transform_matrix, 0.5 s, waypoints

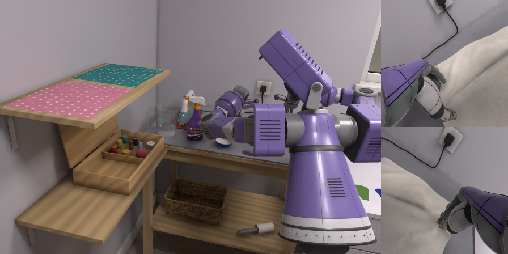R 597 -139 78, 1 0 -100, 94 -34 0, 0, tips 13 42 124, 21 46 124, 6 50 126, -12 46 122. L 671 86 41, 0 0 -100, -98 21 0, 64, tips 15 -8 125, 21 -86 126, 4 -87 126, -13 -87 122. Base. Camera -860 556 676, 91 -12 -40, -11 -99 6
right matrix: 0.343 0.939 0.006 0.597 0.939 -0.343 0.002 -0.139 0.004 0.005 -1.000 0.078; gripper: 0.000; thumb: 0.013 0.042 0.124; index: 0.021 0.046 0.124; middle: 0.006 0.050 0.126; ring: -0.012 0.046 0.122
left matrix: -0.207 -0.978 0.002 0.671 -0.978 0.207 -0.001 0.086 0.000 -0.002 -1.000 0.041; gripper: 0.064; thumb: 0.015 -0.008 0.125; index: 0.021 -0.086 0.126; middle: 0.004 -0.087 0.126; ring: -0.013 -0.087 0.122
base: 0.000 0.000 0.000

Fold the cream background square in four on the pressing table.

right matrix: 0.343 0.939 0.006 0.598 0.940 -0.343 0.002 -0.139 0.004 0.005 -1.000 0.078; thumb: 0.020 0.077 0.104; index: 0.019 0.027 0.113; middle: 0.005 0.038 0.119; ring: -0.012 0.047 0.122
left matrix: -0.206 -0.978 0.002 0.669 -0.978 0.206 -0.003 0.084 0.003 -0.003 -1.000 0.021; thumb: 0.015 -0.007 0.125; index: 0.021 -0.087 0.126
